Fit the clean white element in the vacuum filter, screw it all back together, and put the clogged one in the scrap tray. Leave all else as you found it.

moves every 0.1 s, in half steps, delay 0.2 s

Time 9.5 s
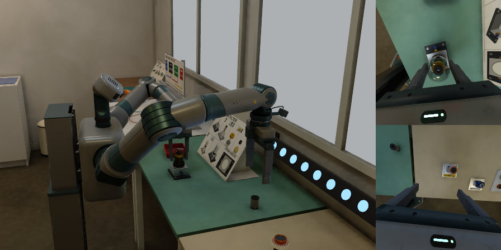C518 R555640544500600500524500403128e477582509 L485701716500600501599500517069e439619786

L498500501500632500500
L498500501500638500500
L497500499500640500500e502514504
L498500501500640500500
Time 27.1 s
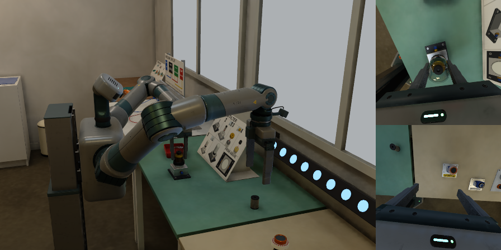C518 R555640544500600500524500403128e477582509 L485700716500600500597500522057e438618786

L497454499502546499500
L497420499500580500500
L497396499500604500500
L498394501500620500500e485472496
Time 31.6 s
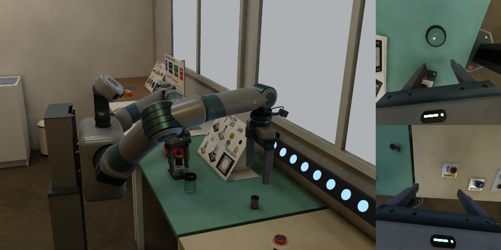C518 R555640544500600500524500403128e477582509 L488700682506599490419499441086e465629773

L549494478450588485500e450580547
L545498473448588490500
L539500470447588497500
L530506465449584501500
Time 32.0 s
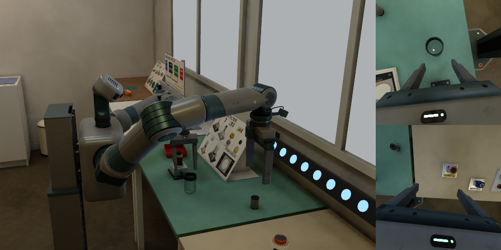C518 R555640544500600500523500403128e477582509 L496699679504593463401498485086e457641781

L522510463452580506500
L510520462460568509500
L501528462469554509500
L492536461479538506500
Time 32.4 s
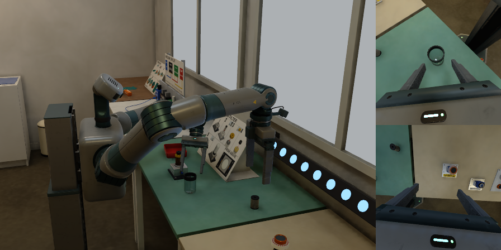C518 R555640544500600500524500403128e477582509 L502701673477578442406499535086e462655777

L487542464487524504500
L481544467
L480542469
L482534473
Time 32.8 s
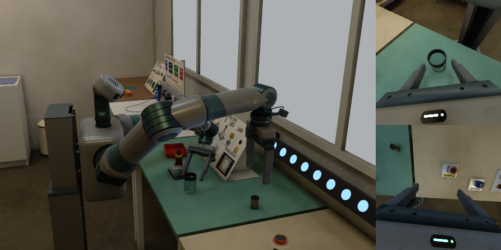C518 R555640544500600500524500403128e477582509 L501707668464571439413500550086e468664772

L485528478
L488520484e504504496
L490512489e504502496
L493506495
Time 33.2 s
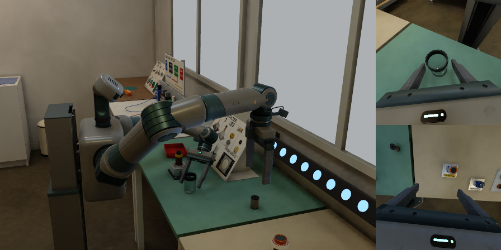C518 R555640544500600500524500403128e477582509 L498712664464571439414500551086e469667770

hold
hold
hold
L498498501500500500460
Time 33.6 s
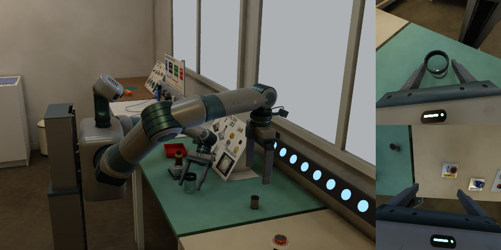C518 R555640544500600500523500403128e477582509 L497714663464571439414500551086e469667770

L498498501500500500460
L498498501500500500460
L498498501500500500490
L498498501500500500490
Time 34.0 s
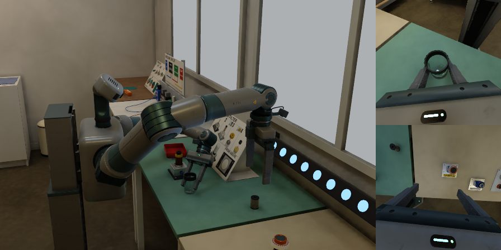C518 R555640544500600500524500403128e477582509 L497714663464571439414499551056e469667770

L498492501502500499490
L498484501504500496500
L499480503515500490500
L500480504527500482500
L502486508539500476500
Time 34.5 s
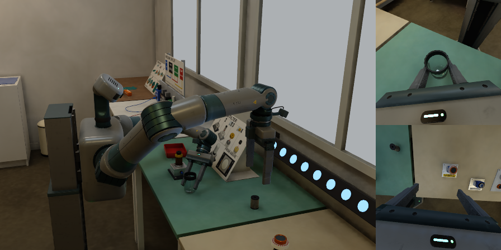C518 R555640544500600500524500403128e477582509 L497712663465573441414500551056e470665770

L504490509551500468500
L505494511560500464500
L506498513567500460500
L507502514572500456500
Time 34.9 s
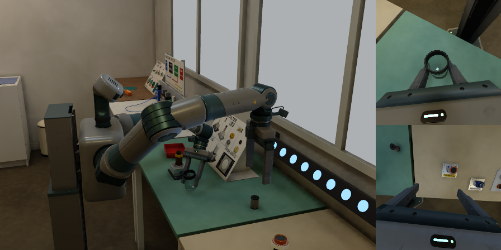C518 R555640544500600500523500403128e477582509 L498711664477590462414500551056e476652766

L508506516574500455500e577390380
L508508516574500455500e577398362
L508508516574500455500
L507510514572500456500
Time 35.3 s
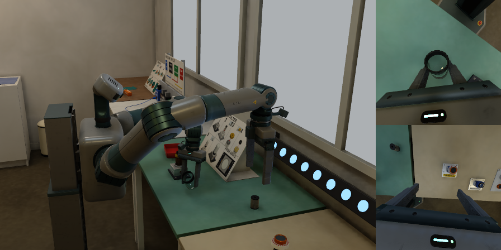C518 R555640544500600500524500403128e477582509 L499712666502600506414499551056e488635749

L507512514568502457500
L506512513563502460500e550464317
L505514511557502463500e535456313
L504512507548500470500e522464337
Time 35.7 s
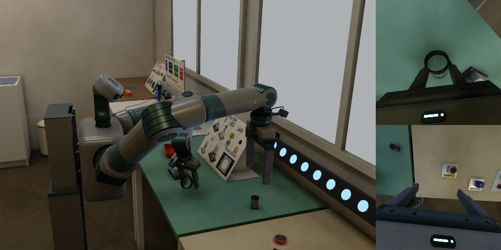C518 R555640544500600500524500403128e477582509 L501715668522590538414499551056e498625721

L501512506536500478500
L498512505524500486500
L498512505513500491500
L499510503
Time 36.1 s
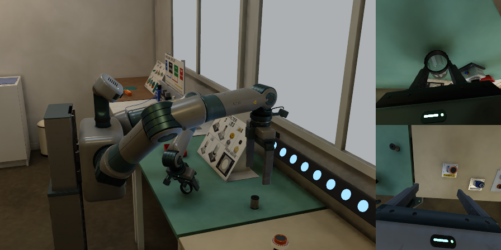C518 R555640544500600500524500403128e477582509 L501717669534575557414500551056e502621699

L498508501
hold
hold
L498504501498500501500
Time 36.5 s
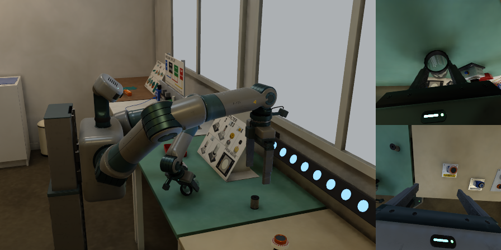C518 R555640544500600500524500403128e477581509 L501718669535572560414500551056e502622695

hold
hold
L498504501496500502514
hold
hold
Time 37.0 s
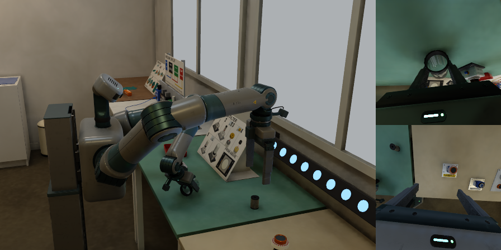C518 R555640544500600500523500403128e477582509 L501718669535572560414500551068e502623695

hold
L496496500498500501500
L497492499495500503500
L497488499485500510500
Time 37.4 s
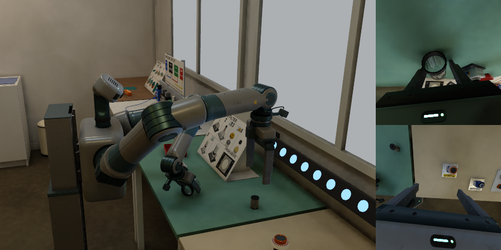C518 R555640544500600500524500403128e477582509 L501719669535573559414500551070e502623696

L496488497470500517500
L494492496453500527500
L492496493440500536500
L490500489427500543500
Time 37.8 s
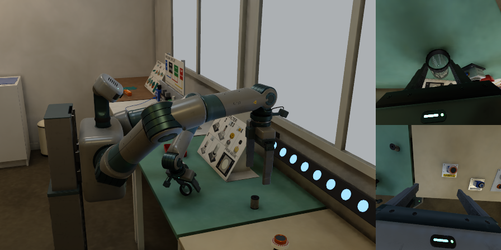C518 R555640544500600500524500403128e477582509 L501717669530580552414500551070e501621708

L491500487420500546500
L490498485415500549500
L490496485413500550500
L490494485413500550500
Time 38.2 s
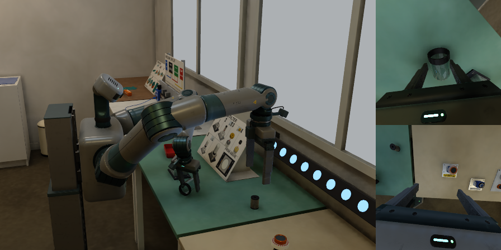C518 R555640544500600500523500403128e477582509 L500717666505599511414499551070e491629741

L491494487415500549500e413622630
L492494488420498546500
L493496490427498543500
L494500492439498535500
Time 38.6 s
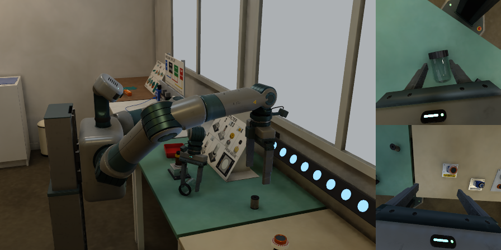C518 R555640544500600500524500403128e477581509 L498717664478592466414499552070e478647764

L496502493451498527500
L497504495465500519500
L496504497
L496504497489500505500
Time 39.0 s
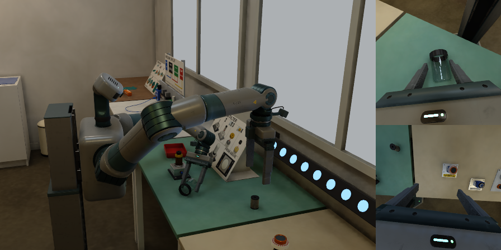C518 R555640544500600500524500403128e477581509 L498717663466575443414500551070e470662770

L497502499
hold
hold
L498498501500500500460
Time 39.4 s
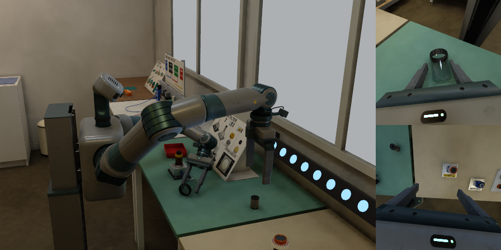C518 R555640544500600500524500403128e477581509 L497718662463569438414500551070e469665770

L498498501500500500460
L498498501500500500460
L498498501500500500490
L498498501502500499490
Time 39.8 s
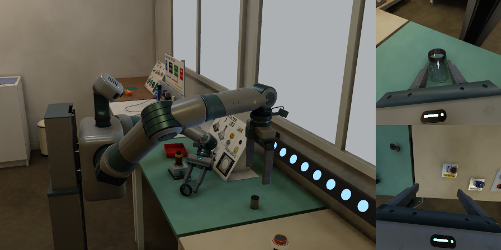C518 R555640544500600500524500403128e477581509 L498718662463569438414500551055e469665770

L498492501504500498490
L498484501507500496500
L499478503515500490500
L500476504527500482500
L501476506541500475500
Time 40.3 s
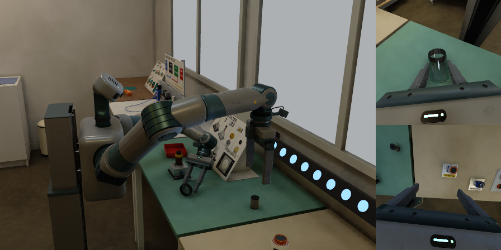C518 R555640544500600500524500403128e477581509 L498717663464571440414499551055e470662770

L503476510553500467500e542386464
L505478511562500463500
L507482514568500457500
L507484514574500455500
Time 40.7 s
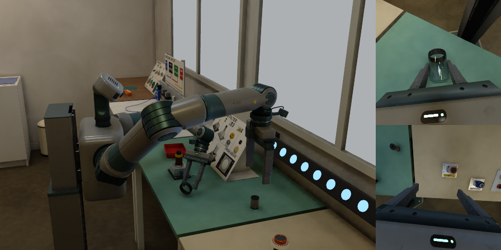C518 R555640544500600500523500403128e477582509 L498713663474587457414500551055e476647766

L508486516577500453500
L508488516577500453500
L508490516575500454500
L508492516574500455500
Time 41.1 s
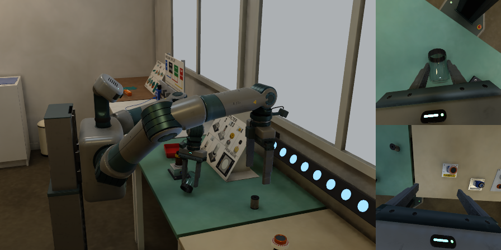C518 R555640544500600500523500403128e477582509 L499711666500600501414499551055e487626747

L507494514572500456500
L506498513566500458500
L505502511559502462500
L503506510549502469500
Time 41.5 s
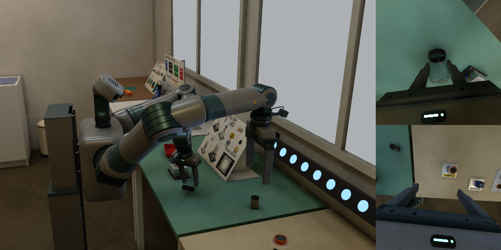C518 R555640544500600500524500403128e477582509 L501711668520591535414499551055e496615717

L502508508538500477500e516506378
L500510504524500486500
L499510503513500491500
L498508501
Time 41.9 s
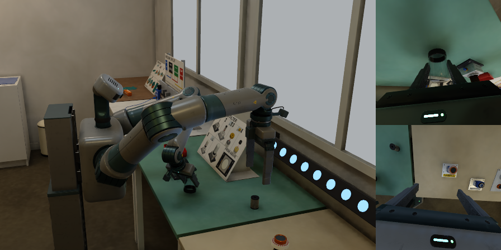C518 R555640544500600500524500403128e477582510 L501712669534574558414500551055e500615696

L498506501
L498504501
hold
hold
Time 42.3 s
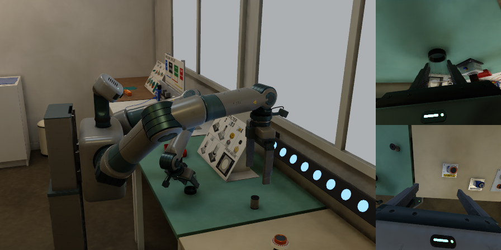C518 R555640544500600500524500403128e477582509 L501713669536571561414500551055e500616693

L498504501500500500522
hold
hold
hold
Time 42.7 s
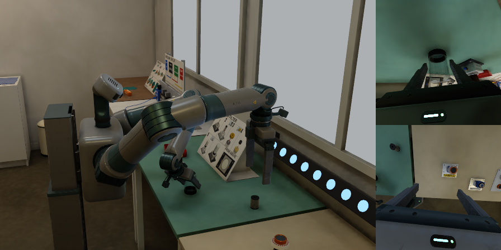C518 R555640544500600500523500403128e477582509 L502714669536571561414500551077e500616693

L496490502496500502500
L496472500487500506500
L494446496478500513500
L493420495468500520500
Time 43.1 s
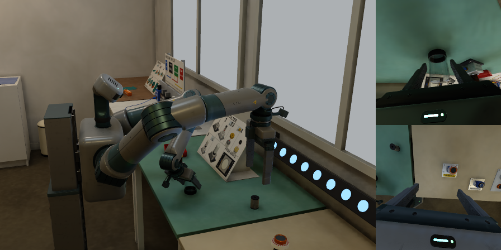C518 R555640544500600500524500403128e477582509 L501713669535572559414500551077e500615695

L490402498461500524500
L489392505456504528500
L482396522457516535500
L476408547459536543500
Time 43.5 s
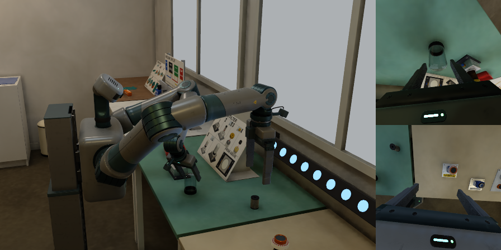C518 R555640544500600500524500403128e477582509 L500699668526586544414499552077e493606716

L470426571462558545464e407526709
L465444587465578546500e399552706
L463458596468594540500e399582688
L462468599472604534500
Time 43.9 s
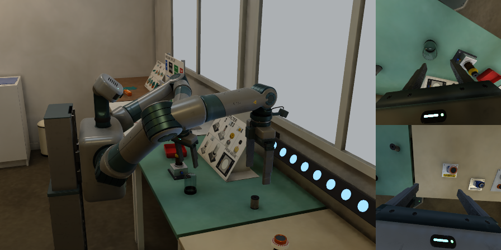C518 R555640544500600500523500403128e477582509 L497686677511598519432494573047e479608748

L464476603477610525500
L465484611486614516500
L466492617494618510500e403566597
L465502620500616504500e403558584
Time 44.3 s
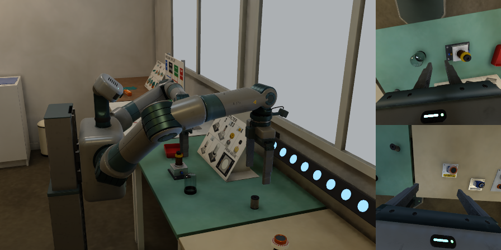C518 R555640544500600500523500403128e477582509 L491681693501600501484500599041e463622773

L468514616503612501500e406554571
L474530596502600499500
L481542570502586499500
L486546540503562501500
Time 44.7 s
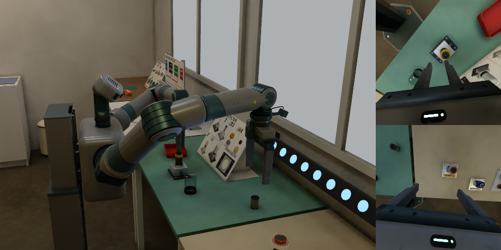C518 R555640544500600500523500403128e477582509 L486683711500600499544500590041e447631785

L494542519503538501500
L496536506
L498530501
L498520501
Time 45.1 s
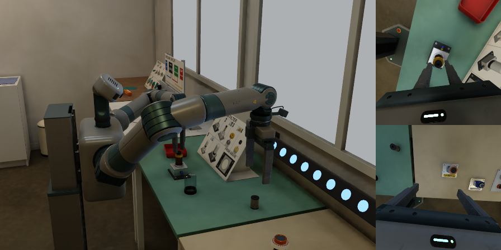C518 R555640544500600500523500403128e477582509 L485690716500600500567500574041e443637788

L498510501
hold
hold
hold
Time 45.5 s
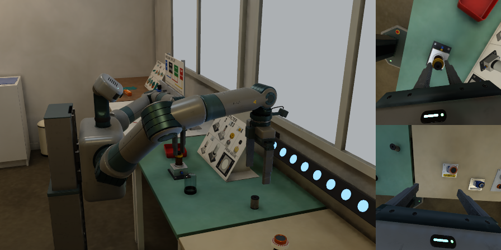C518 R555640544500600500524500403128e477582509 L485693716500600501567500574041e443639788

hold
L498500496499500498460
L498500496499500498460
L499498498500500500460
hold
L498498501500492500500
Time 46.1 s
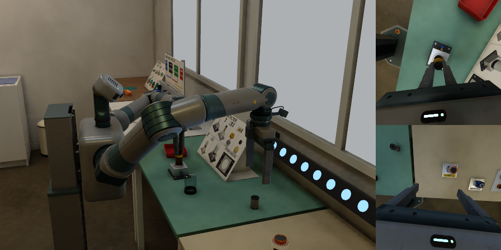C518 R555640544500600500524500403128e477582509 L485693716500600500567500574026e443639788

L498498501500456500500
L498498501500412500500e497486499
L498496501500376500500
L500496500500360500500
L500496500500354500500e496482500
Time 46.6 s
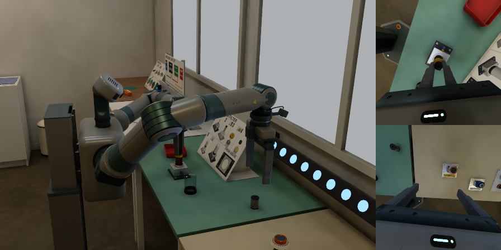C518 R555640544500600500524500403128e477582509 L485693716500600500545500589026e443638788

L500496500500354500500
L500494500500354500500
L498494501500354500500e495478498
L498494501500352500500
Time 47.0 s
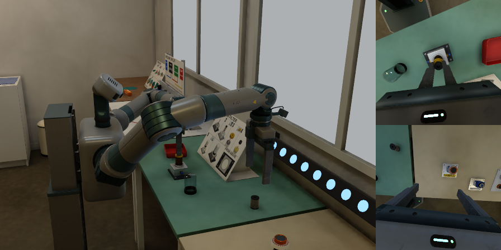C518 R555640544500600500523500403128e477582509 L485693716499600500459500591026e442635788

L498492501502352499500
L498492501502352499500
L498492501502352499500e498478496
L498492501500352500500e497478495
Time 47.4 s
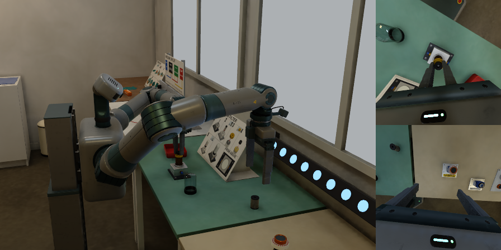C518 R555640544500600500523500403128e477582509 L485693716500600499406500533026e441632788

L498490501500352500500e496474496
L498490501500354500500
L498490501500354500500
L498490501500354500500
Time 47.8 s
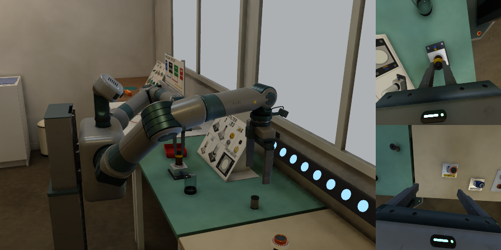C518 R555640544500600500523500403128e477582509 L485693716500600499407500463026e440629788

L498490501500352500500e497476495
L498490501500352500500
L498490501500352500500
L498490501500352500500
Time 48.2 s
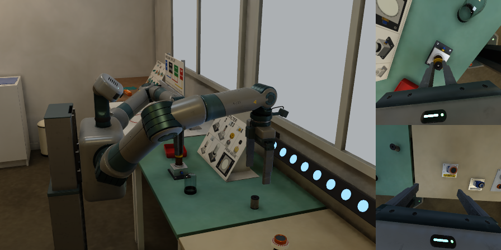C518 R555640544500600500523500403128e477582509 L485693716500600500462500407026e439627788

L498490501500352500500e499478494
L497490499500352500500e497474495
L497490499500354500500e497474495
L497490499500354500500e497476495
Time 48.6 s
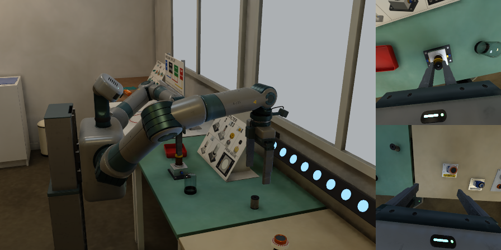C518 R555640544500600500523500403128e477582509 L485693716501600500541500409026e439624787

L497490499500354500500e499478494
L497490499500352500500e497478495
L497490499500360500500e497478495
L497490499500396500500
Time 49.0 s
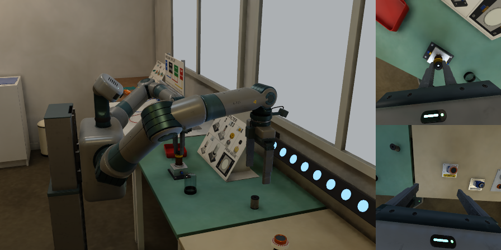C518 R555640544500600500524500403128e477582509 L485693716500600500594500466026e438620787

hold
hold
hold
hold
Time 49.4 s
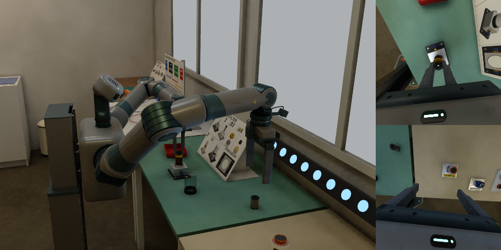C518 R555640544500600500524500403128e477582509 L485693716500600501598500519026e438619786

hold
L497490499500500500511
L497490499500508500500
L497494499500546500500
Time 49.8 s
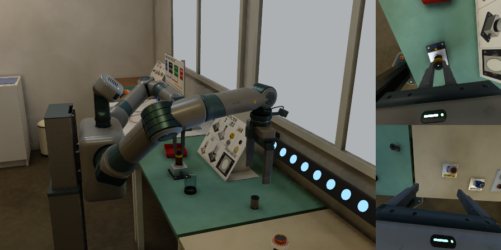C518 R555640544500600500524500403128e477582509 L485693716500600501598500521028e438618786

L498502501500592500500
L498502501500626500500e506520504
L498502501500644500500
L498500501500648500500
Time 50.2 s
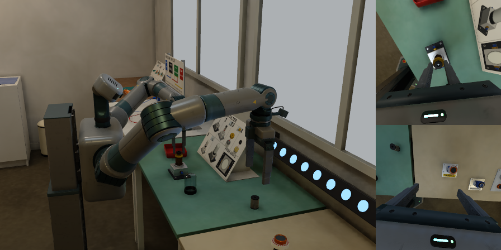C518 R555640544500600500523500403128e477582509 L485692716500600500599500483037e438620787

L498500501500650500500e505518502
L498500501500652500500
L497500499500652500500
L497500499500652500500
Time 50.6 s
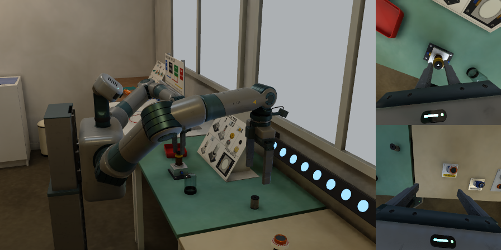C518 R555640544500600500524500403128e477582509 L485692716500600500563500423037e439623787

L497500499500652500500e505516502
L498500501500652500500
L498500501500652500500
L498500501500650500500
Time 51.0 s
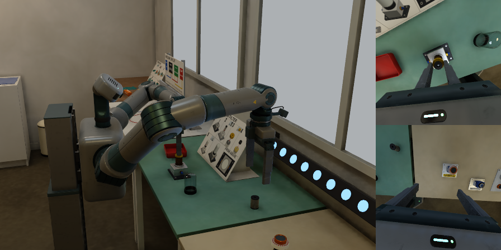C518 R555640544500600500524500403128e477582509 L485692716500600500485500401037e439626788

L498500501500650500500e505518502
L497500499500652500500
L497500499500652500500
L497500499500652500500e510518497
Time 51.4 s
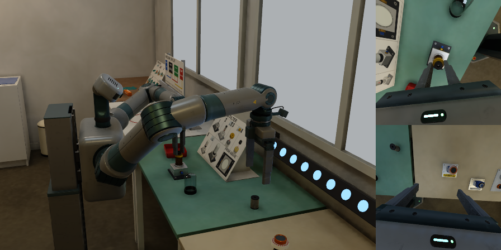C518 R555640544500600500524500403128e477582509 L485692716500600500417500444037e440629788

L498500501500652500500
L498500501500652500500
L498500501500652500500e508516498
L498500501500650500500
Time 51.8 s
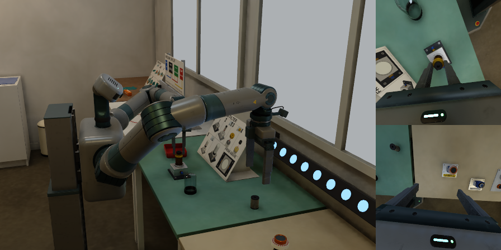C518 R555640544500600500524500403128e477582509 L485692716500600500403500525037e441633788

L497500499500650500500
L497498499500652500500e508516498
L497500499500646500500
L498498501500618500500
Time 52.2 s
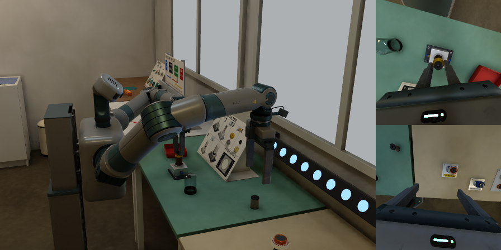C518 R555640544500600500524500403128e477582509 L485693716500600500453500588037e442635789

L498500501500582500463
hold
L498498501502512499500
L498498501502464499500e503490496
